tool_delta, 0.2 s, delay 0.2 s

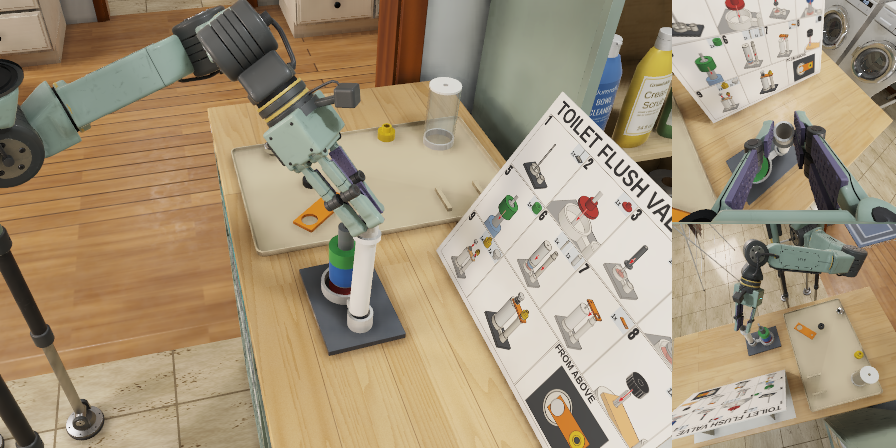R 39 506 596, 60 72 -34, -34 -16 -93, 25. Base. Camera 1565, 0 66 75, 100 -1 0

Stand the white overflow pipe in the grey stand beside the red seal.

R497498504500500500490 B500500500
